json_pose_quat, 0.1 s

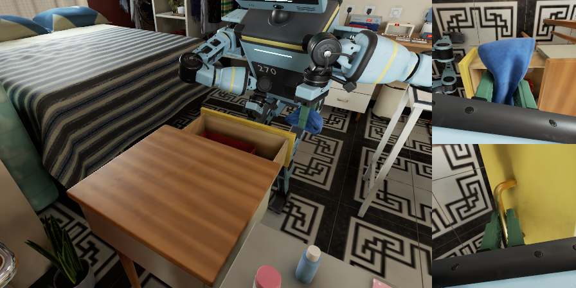R 349 14 52, 57 9 -82, 81 14 57, 10. L 460 278 253, 0 0 -100, 100 -9 0, 26. Base. Camera 1115 478 620, -63 -52 -58, -64 77 1
{"right": {"position": [0.349, 0.014, 0.052], "rotation": [0.196, 0.613, 0.730, 0.229], "gripper": 0.010}, "left": {"position": [0.460, 0.278, 0.253], "rotation": [0.001, 0.737, 0.676, 0.000], "gripper": 0.026}, "base": [0.000, 0.000, 0.000]}

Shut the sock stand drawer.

{"right": {"rotation": [0.194, 0.616, 0.729, 0.229], "gripper": 0.000}, "left": {"position": [0.463, 0.264, 0.253], "rotation": [0.001, 0.734, 0.679, 0.000], "gripper": 0.025}}
